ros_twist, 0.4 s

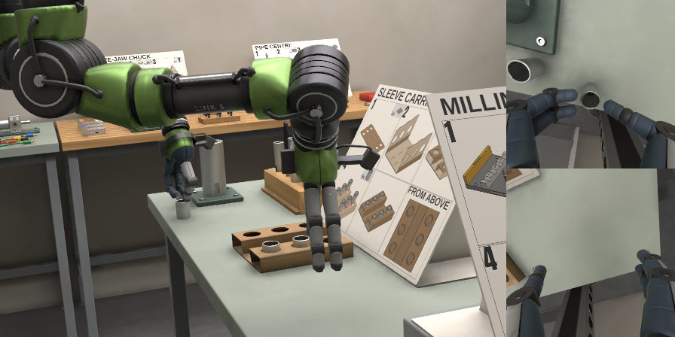R 377 -357 962, 0 0 -100, -34 -94 1, 126, tips 0 -75 145, 12 74 147, -12 74 147. L 376 269 891, 0 0 -100, 4 -100 0, 33, tips 0 25 129, 12 -25 130, -12 -25 130. Base. Camera -78 -1244 1284, 37 90 -21, 92 -39 -6

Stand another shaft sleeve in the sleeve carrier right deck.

right_twist: {linear: {x: 0.000, y: 0.000, z: 0.000}, angular: {x: 0.00, y: 0.00, z: 0.00}}
right_gripper: {position: 0.126}
right_thumb: {thumb_x: 0.000, thumb_y: 0.000, thumb_z: 0.000}
right_index: {index_x: 0.000, index_y: 0.000, index_z: 0.000}
right_middle: {middle_x: 0.000, middle_y: 0.000, middle_z: 0.000}
left_twist: {linear: {x: -0.001, y: -0.001, z: -0.017}, angular: {x: 0.00, y: 0.00, z: 0.00}}
left_gripper: {position: 0.034}
left_thumb: {thumb_x: 0.000, thumb_y: 0.005, thumb_z: 0.004}
left_index: {index_x: 0.000, index_y: 0.000, index_z: 0.003}
left_middle: {middle_x: 0.000, middle_y: -0.002, middle_z: 0.002}
cmd_vel: {linear: {x: 0.000, y: 0.000}, angular: {z: 0.000}}
